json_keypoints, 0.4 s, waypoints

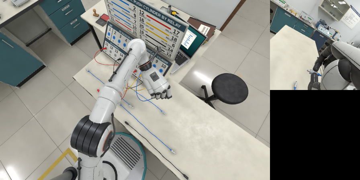R 629 22 213, -5 -31 -95, -30 -90 31, 0, tips 26 53 154, 27 80 157, 9 64 89, -14 61 79, -31 59 72. Base. Camera 376 -28 892, 24 26 -93, 64 -76 -5
{"arm": {"points": [635.4, 58.9, 326.8, 631.8, 31.2, 209.7, 625.9, 13.1, 215.8], "thumb": [25.6, 53.4, 154.4], "index": [27.5, 79.7, 156.9], "middle": [8.9, 64.4, 89.1], "ring": [-14.4, 61.3, 79.4], "little": [-31.4, 59.4, 72.3]}, "base": [0.0, 0.0, 0.000]}

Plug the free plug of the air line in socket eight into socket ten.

{"arm": {"points": [675.8, 138.8, 333.5, 665.3, 88.5, 224.6, 667.5, 71.1, 234.3], "thumb": [27.4, 68.1, 147.2], "index": [29.1, 65.5, 148.7], "middle": [8.9, 64.5, 89.0], "ring": [-15.1, 61.1, 78.6], "little": [-30.8, 59.3, 72.3]}, "base": [0.0, 0.2, 0.000]}
